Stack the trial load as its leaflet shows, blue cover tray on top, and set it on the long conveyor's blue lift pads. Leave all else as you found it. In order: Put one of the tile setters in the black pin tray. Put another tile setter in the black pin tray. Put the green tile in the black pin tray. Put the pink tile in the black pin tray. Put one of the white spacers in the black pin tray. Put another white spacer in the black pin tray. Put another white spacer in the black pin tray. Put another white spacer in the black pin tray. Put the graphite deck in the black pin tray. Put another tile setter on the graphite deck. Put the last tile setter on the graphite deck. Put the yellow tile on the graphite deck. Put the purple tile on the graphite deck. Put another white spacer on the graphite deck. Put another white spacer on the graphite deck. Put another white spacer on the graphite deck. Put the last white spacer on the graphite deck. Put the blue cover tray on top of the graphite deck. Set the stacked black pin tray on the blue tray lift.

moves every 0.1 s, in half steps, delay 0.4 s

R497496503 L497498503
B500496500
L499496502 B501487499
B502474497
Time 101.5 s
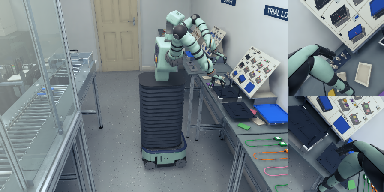C528 R625675608500600500600500507080t513490603i518589604m503589605e554576604 L663671717500600500400500493081t513510603i518411604m503411605e612584770

R499502489 B503462496
B504452496
B505444495
B505440494
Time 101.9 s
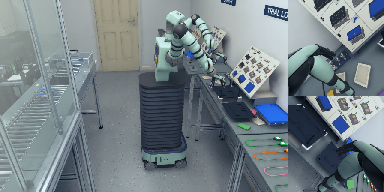C528 R625674606500600499600500506080t513490603i518589604m503589605e555576602 L664671715500600500400500494081t513510603i518411604m503411605e613584768

B504440494
B504441494
B504446495
B504454496
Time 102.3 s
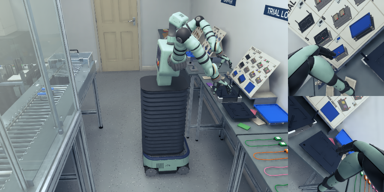C528 R627675580500600500600500505080t513490603i518589604m503589605e556576581 L667671689500600500400500495081t513510603i518411604m503411605e616584746

B503463497
L498498509 B502475498
B501489499
hold
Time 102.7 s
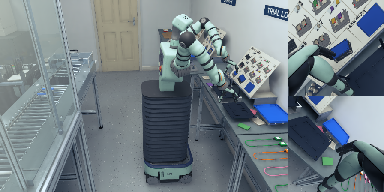C528 R628675554500600500600500503080t513490603i518589604m503589605e557576556 L670671662500600501400500497081t513510603i518411604m503411605e620584720

hold
hold
hold
R499502492
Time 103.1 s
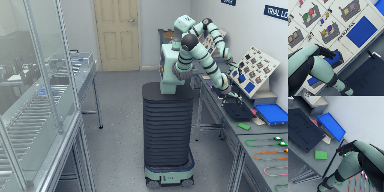C528 R629676544500600500600500503080t513490603i518589604m503589605e558575545 L671671652500600501400500497081t513510603i518411604m503411605e622584709

hold
hold
hold
hold
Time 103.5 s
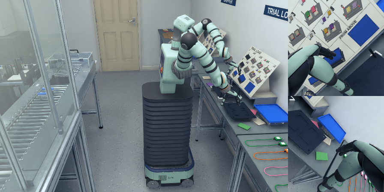C528 R629675546500600500600500503080t513490603i518589604m503589605e558576545 L671671653500600500400500497081t513510603i518411604m503411605e622584708

hold
R503498500500500497500
R519498503502500491500
R538496512503502484500e494538455
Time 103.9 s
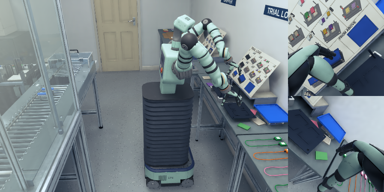C528 R629675545500600500600500503080t513490603i518589604m503589605e558576545 L671671653500600500400500497081t513510603i518411604m503411605e622584708

R555496522503504479500e495562435
R566500536503502479500e506586423
R569506558503496487500e527606420
R564508582503488497500e550612430
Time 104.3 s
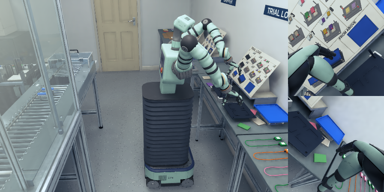C528 R633675546505600501600495503080t513490603i518589604m503589605e558577542 L671671653500600500400500497081t513510603i518411604m503411605e622584708

R551506606499476507500e573608447
R533502621497464513500e587590470
R514496621493458515500e591570489
R500492603491460513500e581550501
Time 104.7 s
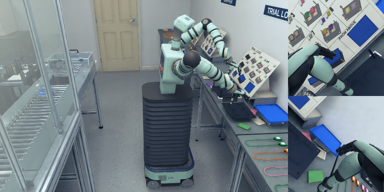C528 R647676556515599504599484503080t513490603i518589604m503589605e560595527 L671671653500600500400500497081t513510603i518411604m503411605e622584708

R491490574494468510500
R491492540496480505500
R494496516
hold
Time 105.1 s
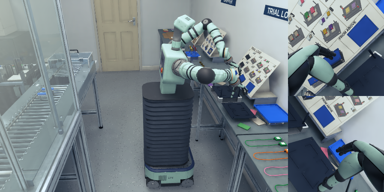C528 R653677580504600502595495530080t513490603i518589604m503590605e578615520 L671671653500600500400500497081t513510603i518411604m503411605e622584708

hold
hold
hold
hold
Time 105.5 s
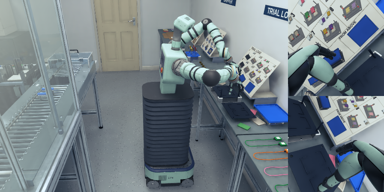C528 R652677588500600500591500542080t513490603i518589604m503590605e586619521 L671671653500600500400500497081t513510603i518411604m503411605e622584708

R496494502
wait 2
R497496503
R497500503499500502500 L497496503
R499508502e506516500 L497494503e500506503
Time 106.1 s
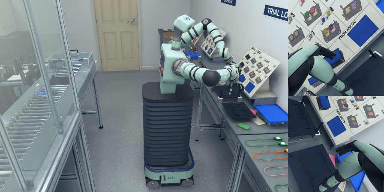C528 R652676588500600500591499542080t513490603i518589604m503590605e586619521 L671671653500600500400500497081t513510603i518411604m503411605e622584708

R499516502e504528498 Le498510506
R499524502e504536498 Le496516507
R500528503e504538498 Le496518507
R499532502e504540498 Le496518510
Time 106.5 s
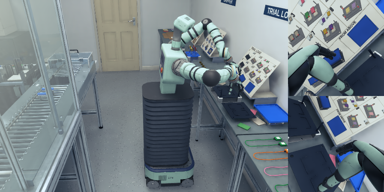C528 R652677588500600500591500542080t513490603i518589604m503590605e586619521 L671671653500600500400500497081t513510603i518411604m503411605e622584708

R496532502e503538497 Le498520509
R496526502500500500500e504534498 L497496500e498520509
R497522503e503528500 Le499520507
R497516503e504520501 L497498503
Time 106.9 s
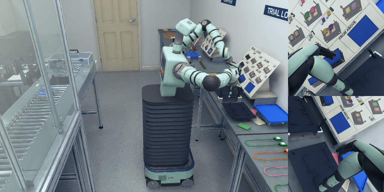C528 R652684588500600500591500542080t513490603i518589604m503590605e587626520 L671671653500600500400500497081t513510603i518411604m503411605e621587710

Re503514500 L497498503
hold
hold
hold
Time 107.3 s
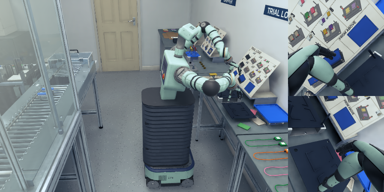C528 R652690588499600500591501541080t513490603i518589604m503590605e587633520 L671671653500600500400500497081t513510603i518411604m503411605e620591712

hold
hold
L494506519500508500500t500496501i500504501m500504500
L489514540500518500500m500505500
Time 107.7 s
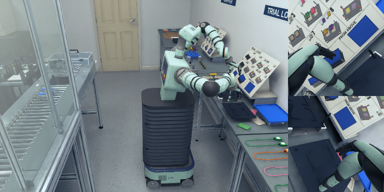C528 R652690588500600500591500541080t513490603i518589604m503590605e587634520 L671671653500600500400500497081t513510603i518411604m503411605e620591713

L482524569500530500500t500496501i500505501m500505500
L477536594500542500500t500493500i500506500m500505500
L474544610497550500500m500505500
L471546615499554502500t500496501i500502500m500501500
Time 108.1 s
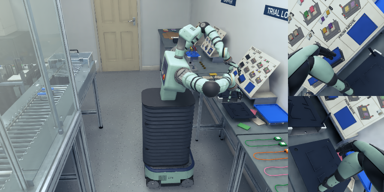C528 R652691588500600500591500542080t513490603i518589604m503590605e587634520 L671672655500600501400500502081t513509604i518413605m503412605e620592715

L470546614500554500500t500486501i500509501m500506500e446558626
L470546611500552500500t499500500i500501500m500502500e435552608
L472544608500552500500t500501499e432564597
L475544608499552502500t500506499i500496499e430578587
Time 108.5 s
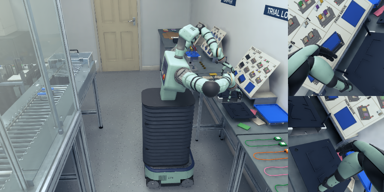C528 R652691588500600500591500542080t513490603i518589604m503590605e587634520 L666681676500600500406500534070t513501604i518420605m503418605e618600741

L475546611499552502500e431576570
L475546614500552500500
L474544615500554500500
L472544611500554503500
